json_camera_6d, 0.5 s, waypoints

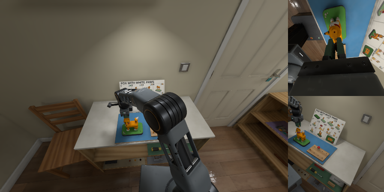R -124 136 691, 0 75 66, -9 -66 75, 10. Base. Camera 761, 0 -75 -66
{"arm": {"position": [-0.124, 0.136, 0.691], "rotation": [-0.996, 0.063, -0.065, -0.090, -0.657, 0.749], "gripper": 0.010}, "base": [0.000, 0.000, 0.000]}

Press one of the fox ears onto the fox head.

{"arm": {"position": [-0.123, 0.148, 0.701], "rotation": [-0.996, 0.066, -0.066, -0.093, -0.656, 0.749], "gripper": 0.000}, "base": [0.000, 0.000, 0.000]}
